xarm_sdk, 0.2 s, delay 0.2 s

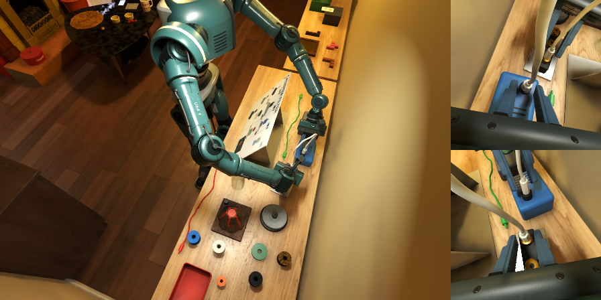R 509 -228 72, 12 72 -69, 98 -18 -1, 28. L 543 -122 88, 3 -66 -75, -100 -5 1, 28. Base. Camera 433 -781 996, -20 49 -85, 93 36 -1
right.set_servo_cartesian([508.8, -227.6, 72.2, -178.9, -46.5, 78.8])
right.set_gripper_position(216)
left.set_servo_cartesian([542.8, -121.6, 88.3, 179.5, -41.7, -86.6])
left.set_gripper_position(216)
base.move(0.0, 0.0, 0.0)

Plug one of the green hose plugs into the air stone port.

right.set_servo_cartesian([505.5, -247.9, 87.0, -179.4, -46.6, 79.1])
right.set_gripper_position(239)
left.set_servo_cartesian([540.2, -102.4, 106.1, 179.5, -41.7, -86.6])
